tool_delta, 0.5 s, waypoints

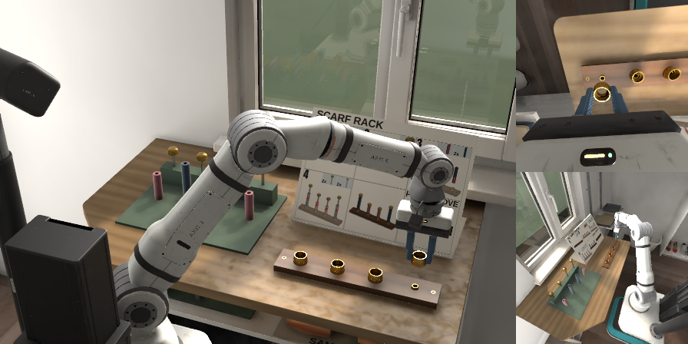R 341 925 1211, 0 100 0, -93 0 36, 31. Base. Camera 1038, -1 51 86, 100 1 0

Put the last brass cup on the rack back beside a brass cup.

R499502531500500500469 B500500500
